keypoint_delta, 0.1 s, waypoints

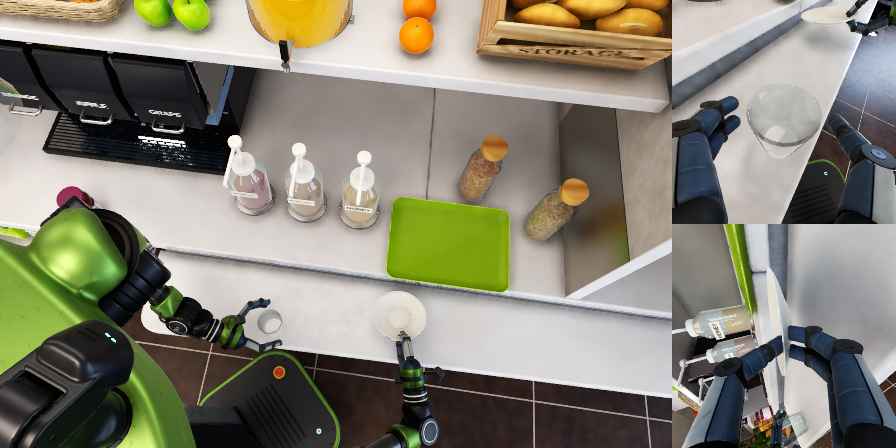R 176 1324 215, -10 38 92, 5 92 -38, 0, tips 0 -3 142, 12 10 143, -12 9 143. L -190 1330 251, 81 50 31, 35 0 -94, 98, tips 0 58 146, 12 -57 147, -12 -57 147. Camera 1402, -1 92 38, 100 1 0

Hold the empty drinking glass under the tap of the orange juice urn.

R500453497500484505500484507t500522485i500483492m500482491 L500512500502499496498501504t500500500i500500500m500500500
